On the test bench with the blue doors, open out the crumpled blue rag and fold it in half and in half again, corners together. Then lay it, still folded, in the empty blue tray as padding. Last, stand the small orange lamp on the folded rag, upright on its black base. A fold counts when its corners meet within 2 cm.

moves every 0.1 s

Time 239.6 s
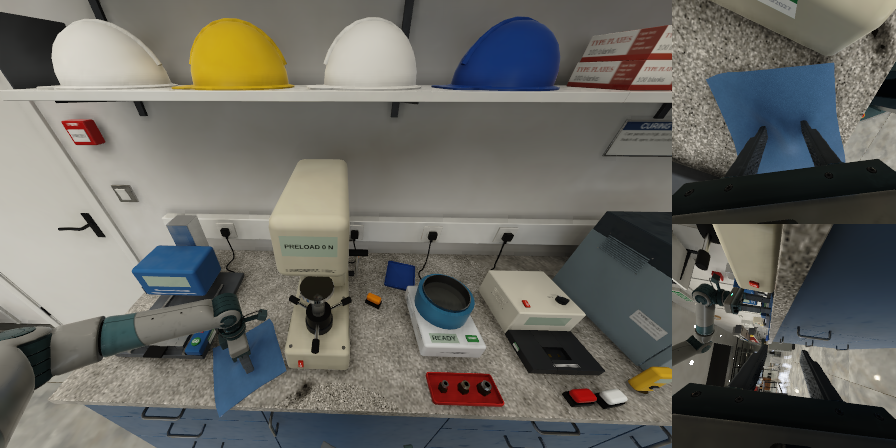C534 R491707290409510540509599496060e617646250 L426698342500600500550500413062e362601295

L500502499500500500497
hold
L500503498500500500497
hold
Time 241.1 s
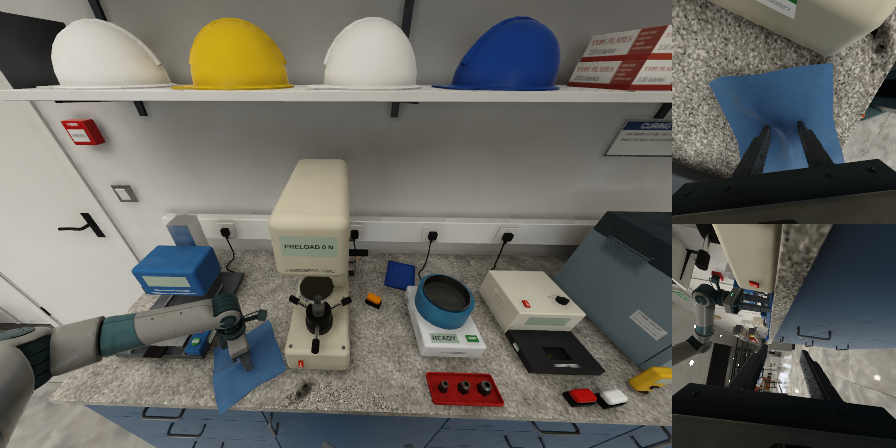C534 R491707290409510540509599496060e617646250 L426698342500600500550500413050e362601295

hold
L500503499
L500503498500500500493
hold
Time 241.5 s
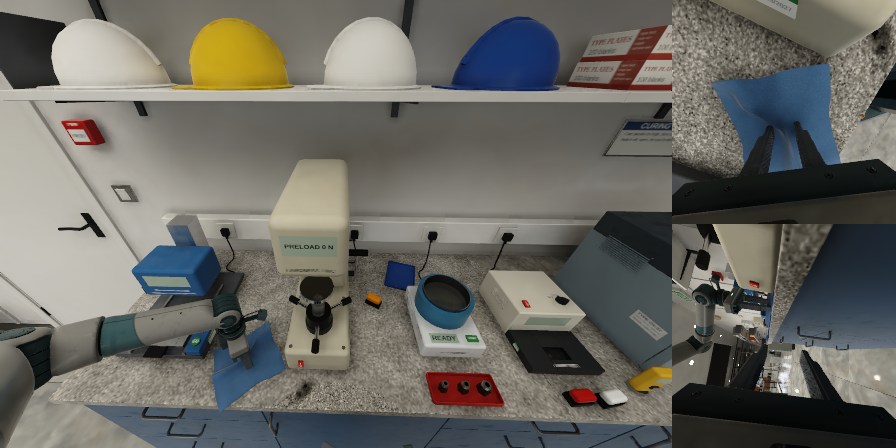C534 R491707290409510540509599496060e617646250 L426698342500600500550500414037e362601295

L500503498500500500493
hold
L499502498500500500493
hold
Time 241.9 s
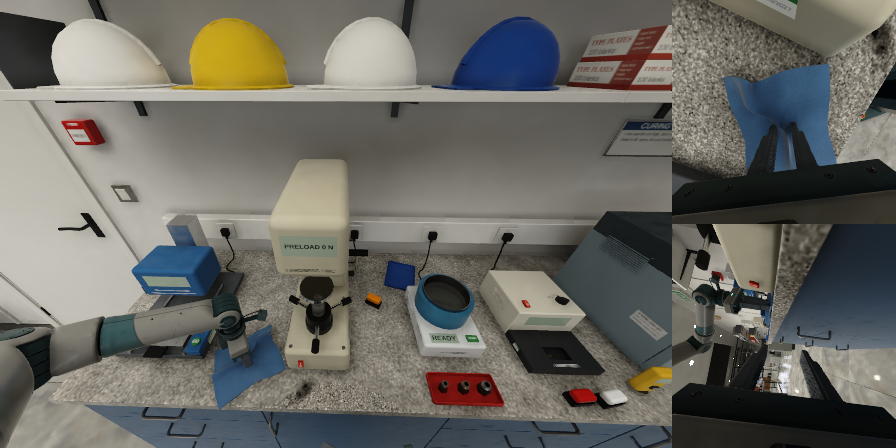C534 R491707290409510540509599496060e617646250 L426698342500600500550500414024e362601295

L500503498500500500493
hold
L500503498500500500493
hold
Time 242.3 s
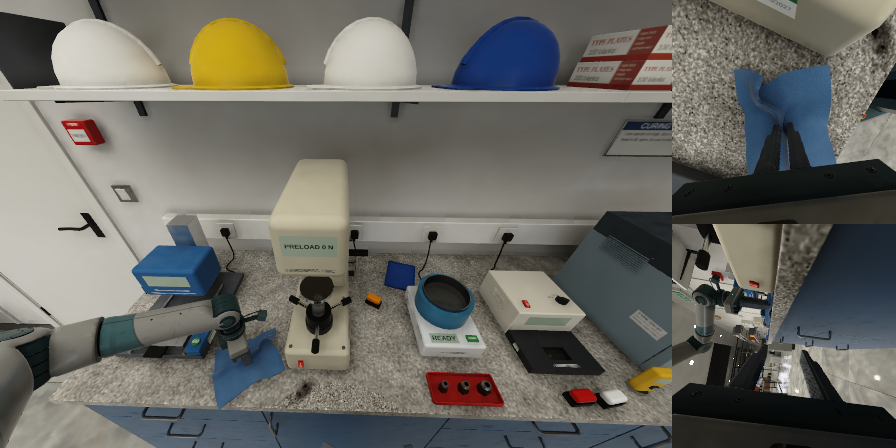C534 R491707290409510540509599496060e617646250 L426698342500600500550500414013e362601295

L500503499500500500495
hold
L500503499500500500497
hold
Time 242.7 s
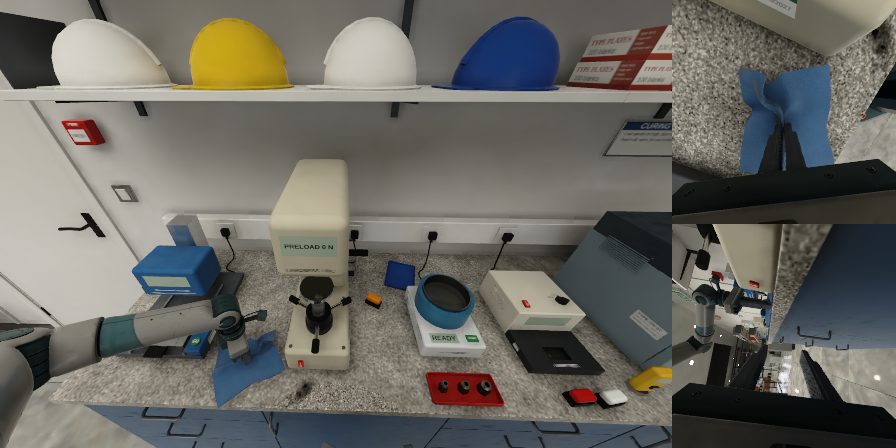C534 R491707290409510540509599496060e617646250 L426698342500600500550500414006e362601295

hold
L500502499
L500502499500500500497
L500502499500500500504
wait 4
L500484496497502500490
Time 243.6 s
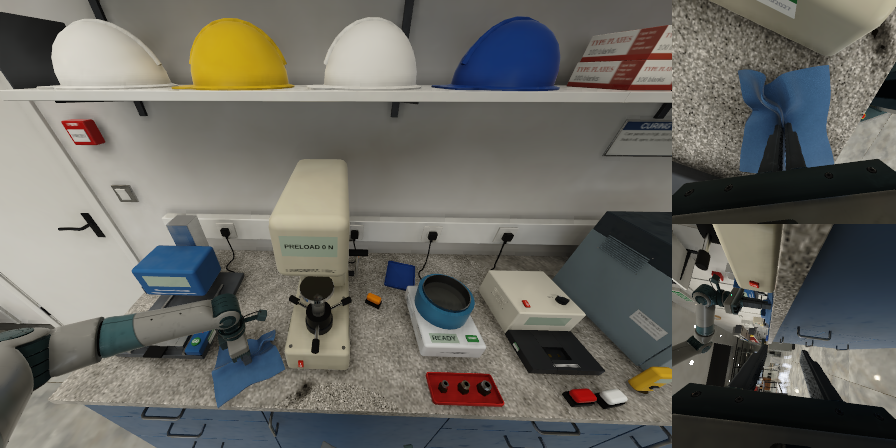C534 R491707290409510540509599496060e617646250 L426698342500600500550500414006e362601295

L500468492495505499500
L501453490494507499500
L502446487493507498500
L502444485492508498500
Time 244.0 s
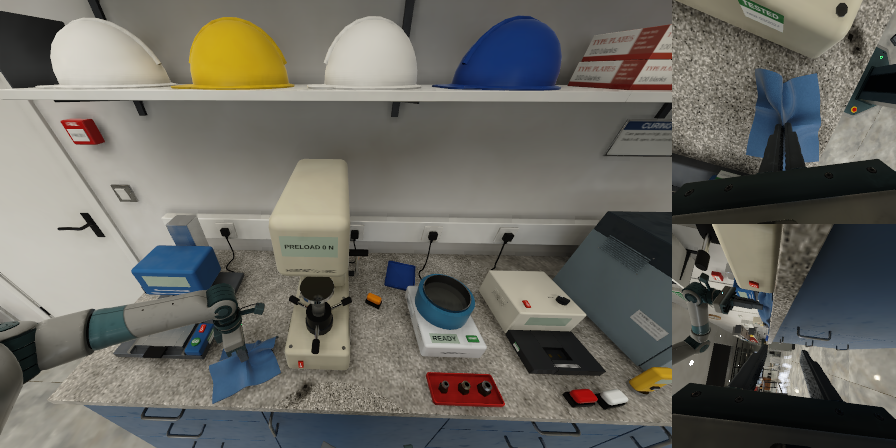C534 R491707290409510539509599496060e617646250 L426687339501600495545496411005e359595294

L502446481490509498500
L503455472485514497500
L505466461480520495500
L506477450475526494500
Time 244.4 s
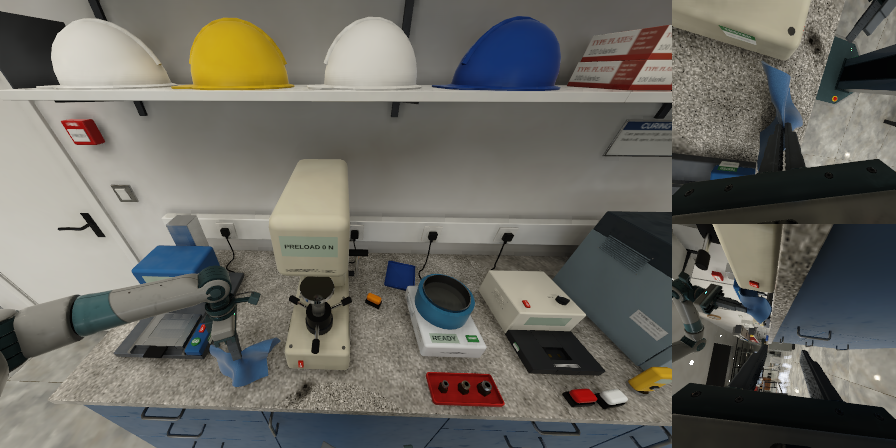C534 R491707290409510540509599496060e617646250 L427673334502599485536485408005e357589296

L507485443473528493500
L506491439474526494500e509504510
L504495439478522495500
L502499440486514496500
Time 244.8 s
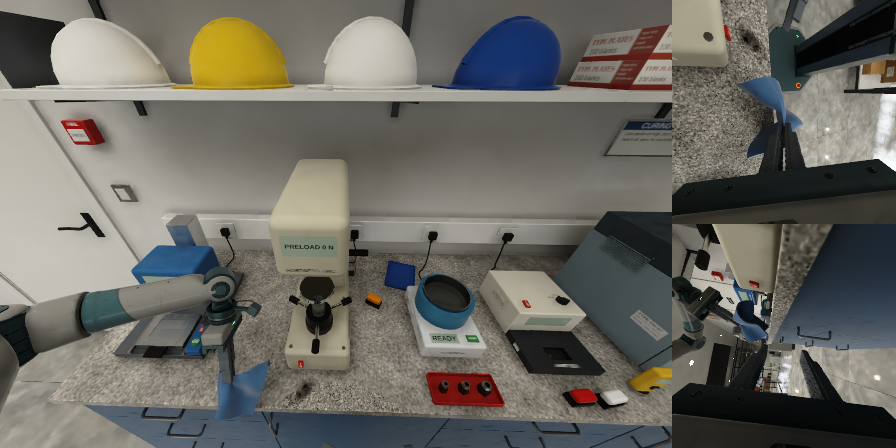C534 R491707290409510539509599496060e617646250 L429669314500590456505456410005e359590298

L501503442492508498500
L499510445
L499518449
L499528461
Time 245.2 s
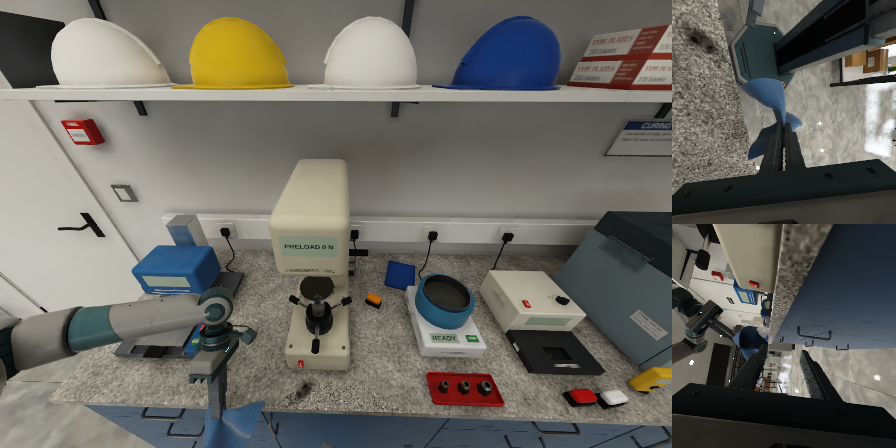C534 R491707290409510539509599496060e617646250 L429671297498587450498450413005e357592293

L500537473
L500544484
L500547490
L500548492
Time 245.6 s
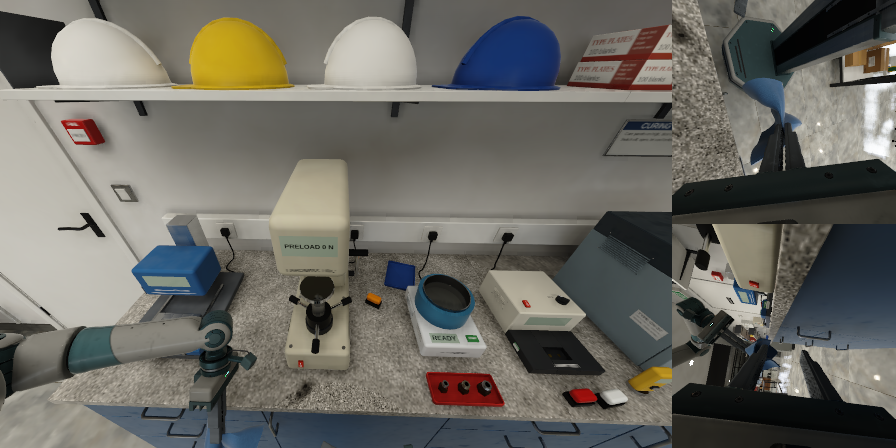C534 R491707290409510540510599496060e617646250 L428684290498586450498449414005e357598290

L500546493e509519498
L501534495
L500519497
hold
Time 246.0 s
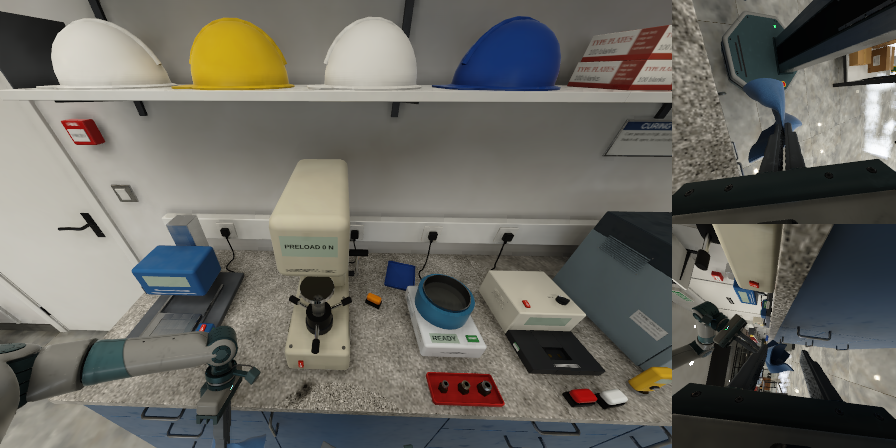C534 R491707290409510540510599496060e617646250 L428696289498586450498450414005e360603289

hold
hold
hold
hold
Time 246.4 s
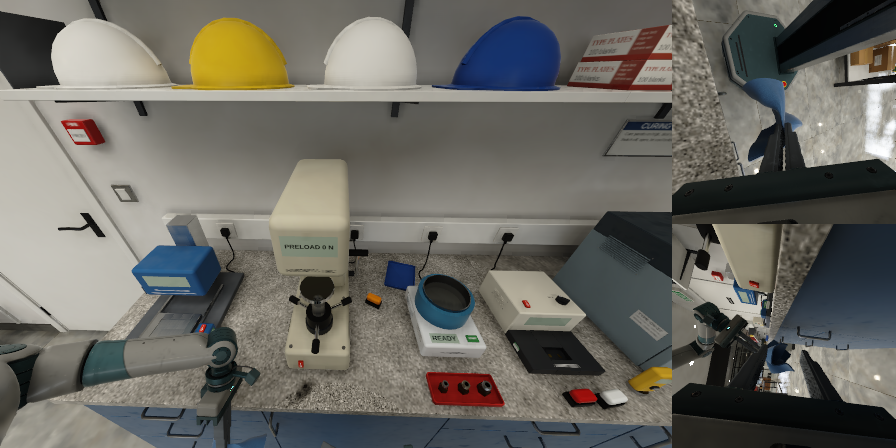C534 R491707290409510540509599496060e617646250 L428697289498587450498450413005e360603289

hold
hold
hold
L496502508502495502500
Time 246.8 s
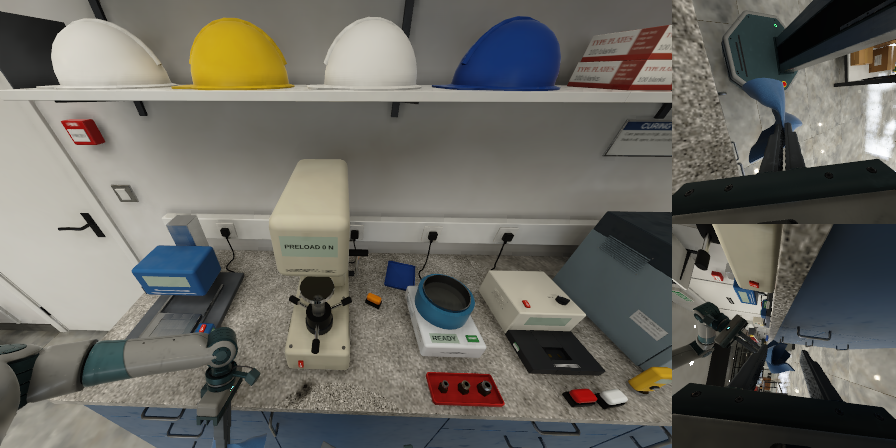C534 R491707290409510540509599496060e617646250 L428697289498587450498450413005e360603289

L492504516504490505500
L491505522505489505500
L494504524504491504500
L499501524503495502500
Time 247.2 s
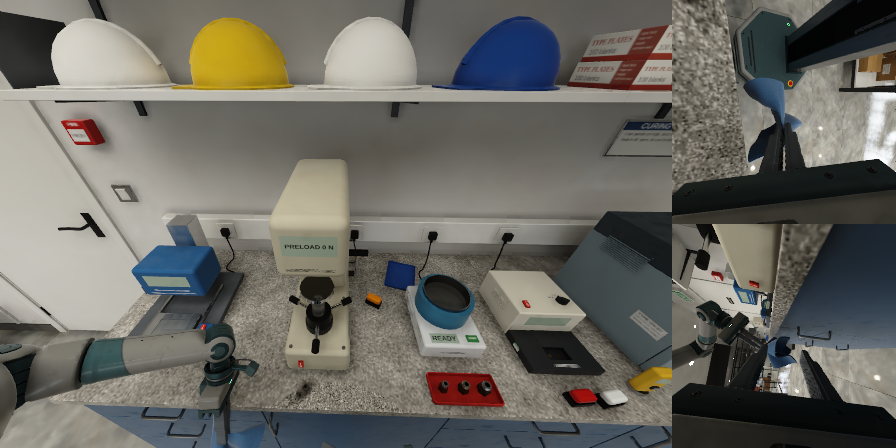C534 R491707290409510540510599496060e617646250 L426698294499589453509454412005e359603289

L504499523502500500500
L507498521503506497500
L508497518504511495500
L506497512504511495500
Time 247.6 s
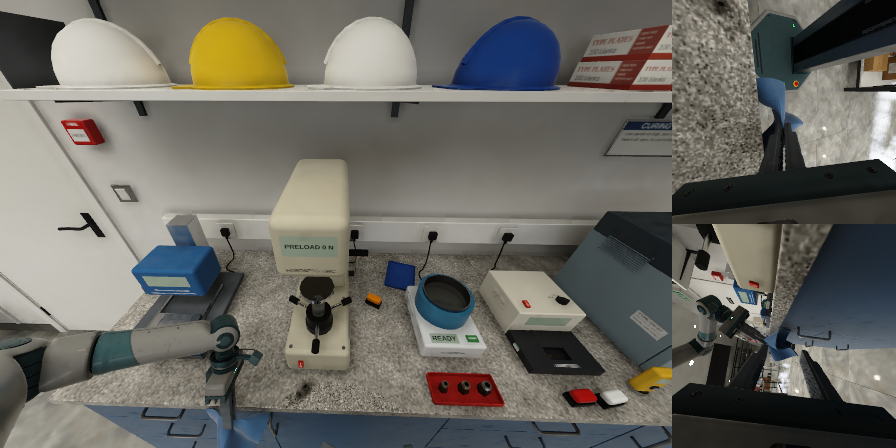C534 R491707290409510540510599496060e617646250 L427698301499589455506455411005e361603291

hold
hold
L501499500
L501499500
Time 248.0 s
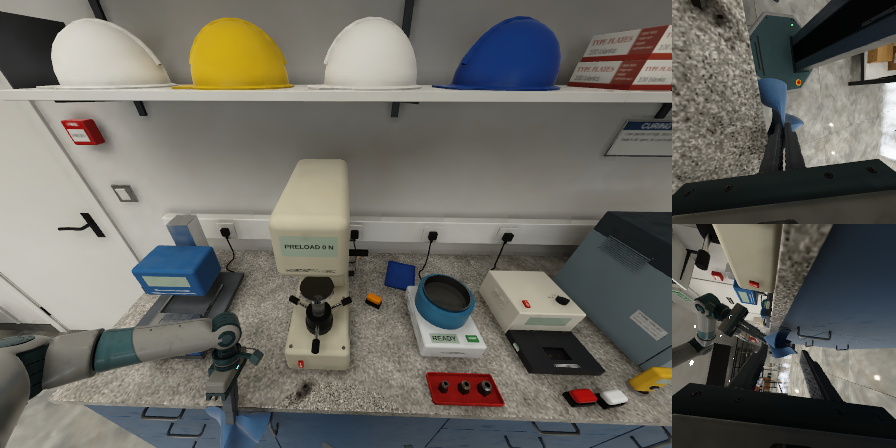C534 R491707290409510540509599496060e617646250 L428698303499591458498458409005e361603292

hold
hold
hold
hold
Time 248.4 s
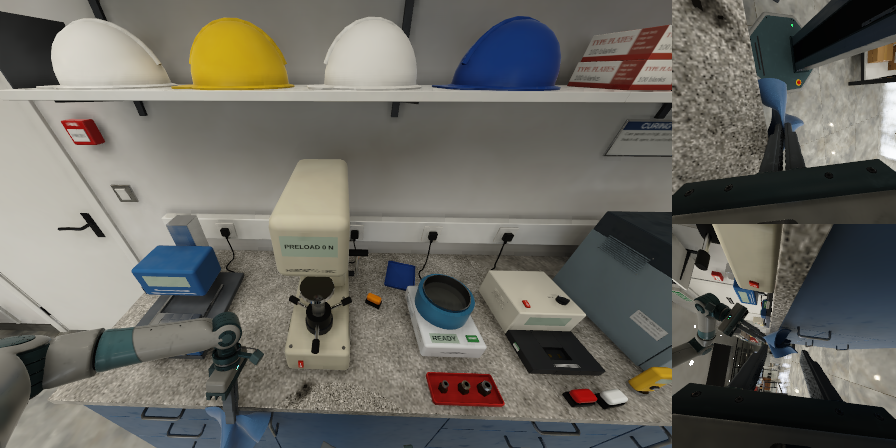C534 R491707290409510540509599496060e617646250 L428698303499591458498458409005e361603292

hold
hold
hold
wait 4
L500498500
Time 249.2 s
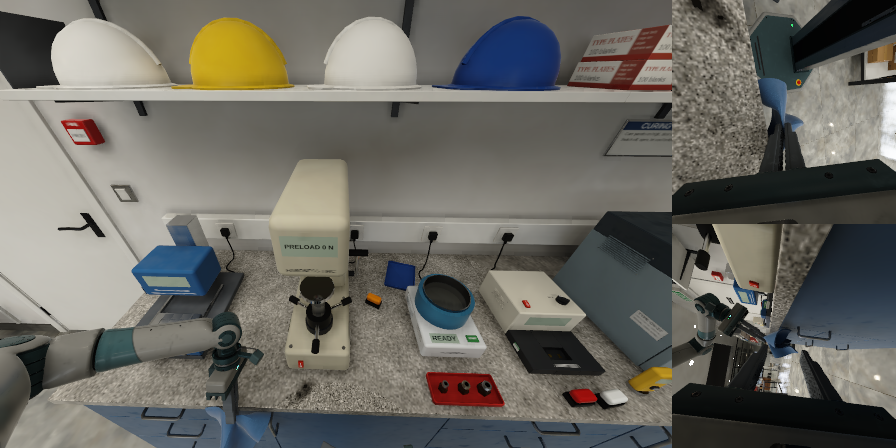C534 R491707290409510540509599496060e617646250 L428698303499591458498458409005e361603292

L499493504
L498488510
L496486517
L494487523
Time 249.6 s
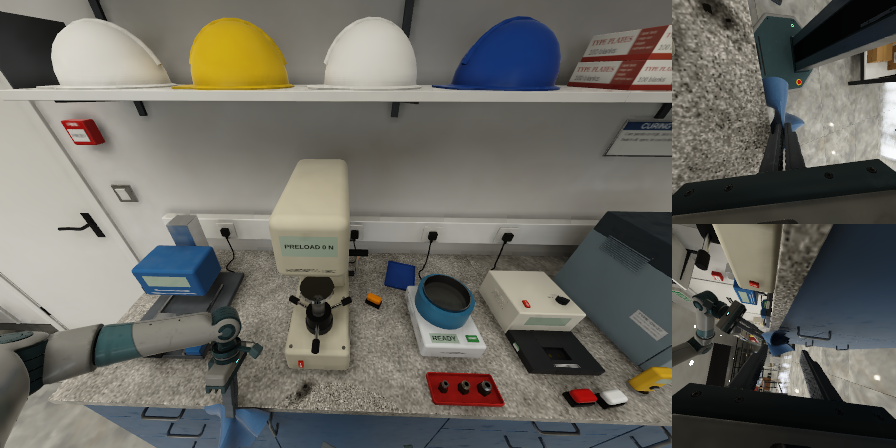C534 R491707290409510540509599496060e617646250 L428695306499591458498458409005e361601293

L493491527
L493494528
L493497527
L493499525
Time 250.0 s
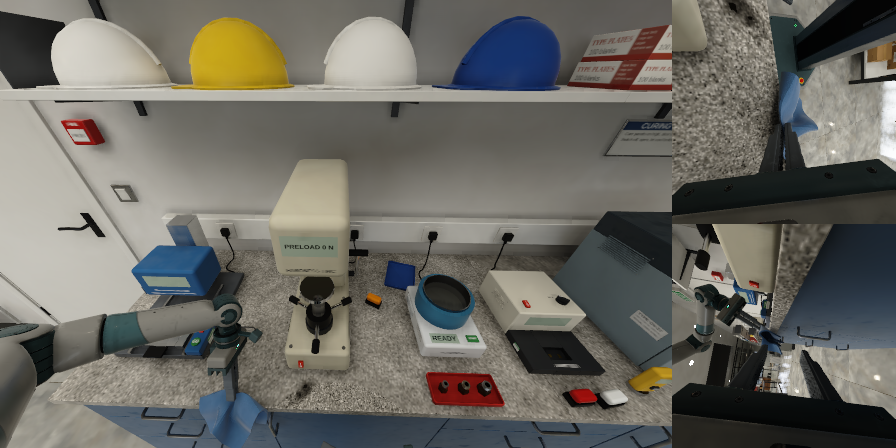C534 R491707290409510540510599496060e617646250 L425693315499591457498457410005e363600296

L495499518
hold
hold
hold
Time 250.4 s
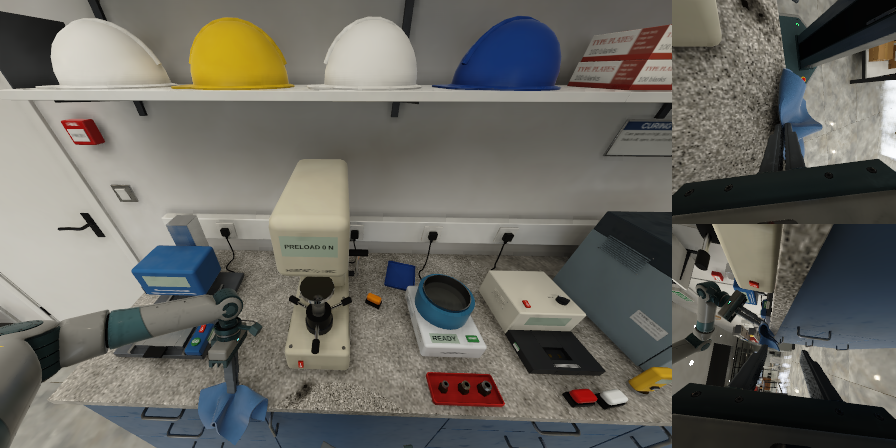C534 R491707290409510540509599496060e617646250 L424693319499591458498458409005e364600297

hold
hold
hold
hold
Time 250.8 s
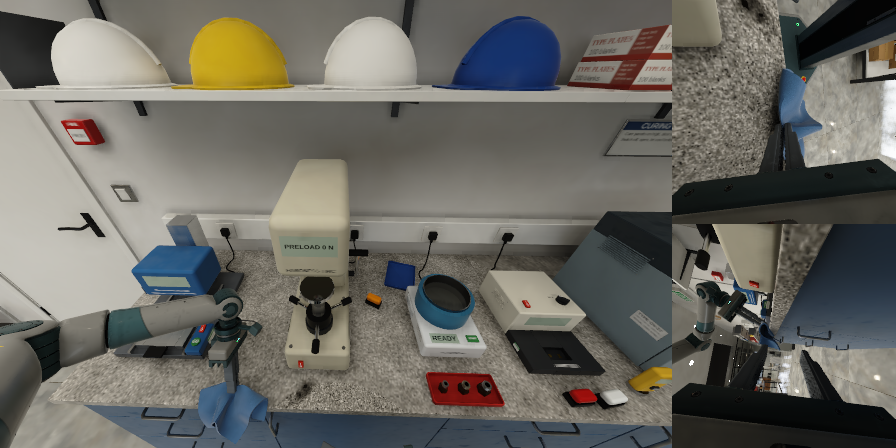C534 R491707290409510540509599496060e617646250 L424693319499591458498458409005e364600297

hold
hold
hold
hold
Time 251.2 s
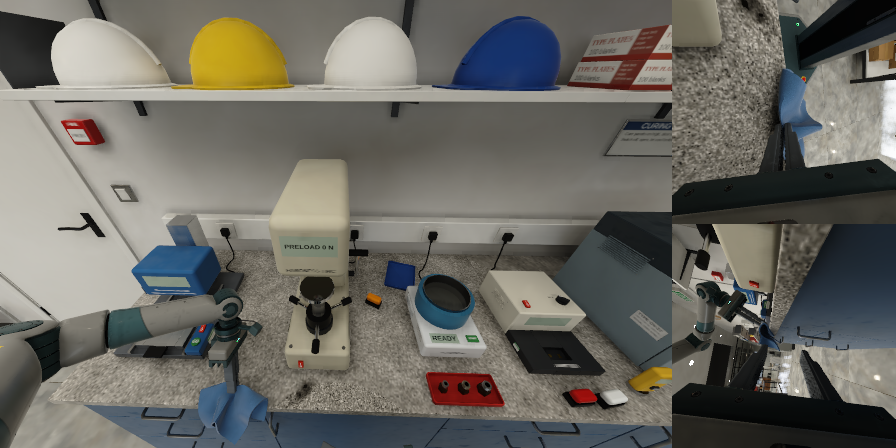C534 R491707290409510540509599496060e617646250 L424693319499591458498458409005e364600297

hold
L500500508
L499501516e509498512
L498501524e512499515
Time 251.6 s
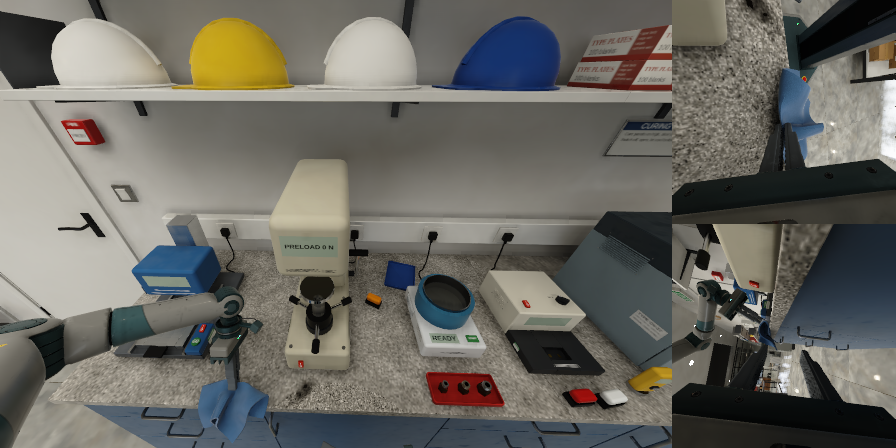C534 R491707290409510540510599496060e617646250 L424693321499591458498458409005e365600298

L498501525
L499500519500500501500
hold
L500499504
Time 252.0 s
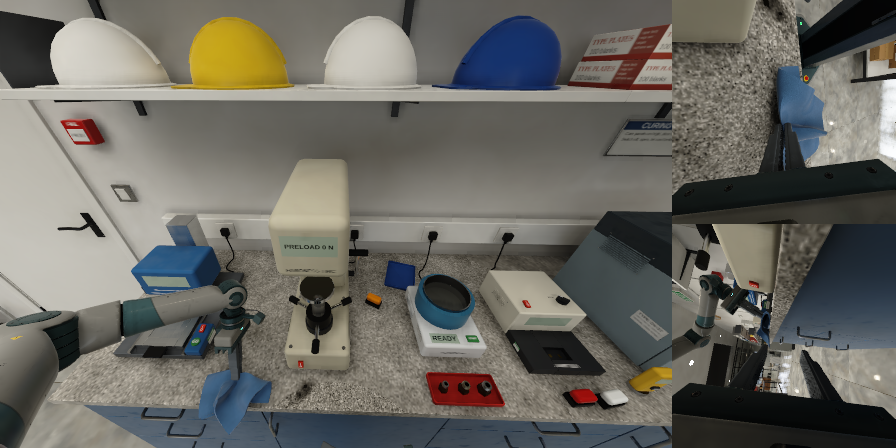C534 R491707289409510540509599496060e617646249 L423694328499590457498457410005e368599302

hold
hold
hold
R483494499498501497480
R466489499497502493500
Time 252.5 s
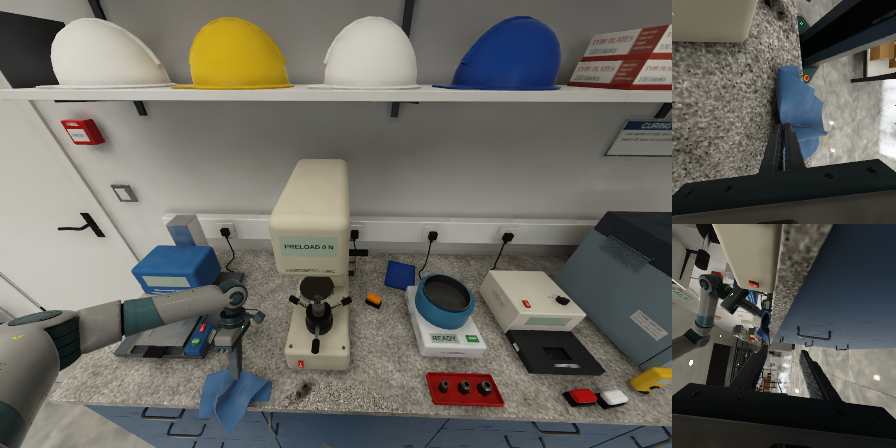C534 R490707290409511540510599496045e617646249 L423694328499590457498457410005e368599302

R451484498495502491500
R446482497495502489500
R445481497495503489500
R447481497495503489500
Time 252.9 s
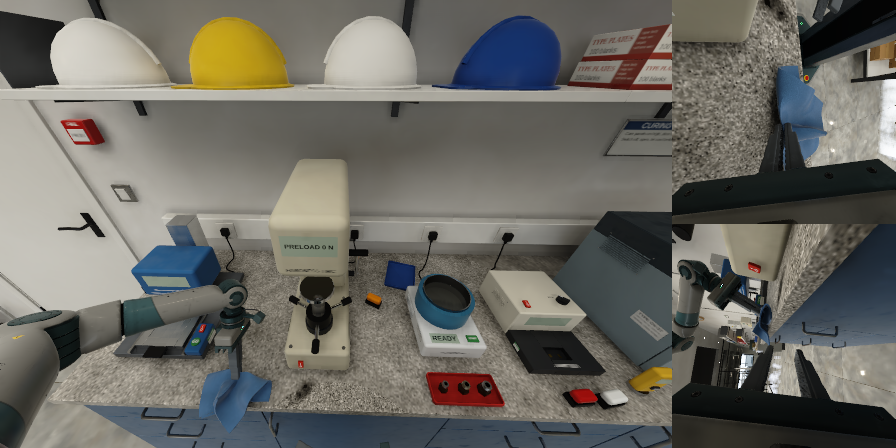C534 R476702289411521541519598491040e605654231 L423694328499590457498457410005e368599302

R449482498494503489500e405520405
R451484499494504488500e398511420
R451486501494504488500e395504437
R451488503494505488500e397498453
